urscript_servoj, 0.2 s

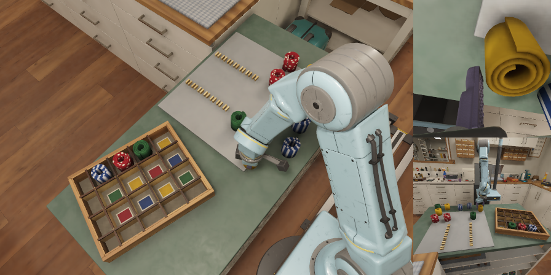R joints 20 33 9 133 -25 18 -26, 421 -82 66, 0 0 -100, 48 -88 0, 66. Torso joints 528. Base. Camera 259 210 910, 34 -29 -89, -75 -66 -7
servoj([0.3538, 0.5708, 0.1635, 2.3180, -0.4301, 0.3150, -0.4524])
rq_move(22)
set_torso([0.528])
set_base([0.000, 0.000, 0.0000])

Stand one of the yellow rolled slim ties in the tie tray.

servoj([0.3541, 0.5726, 0.1633, 2.3151, -0.4306, 0.3157, -0.4528])
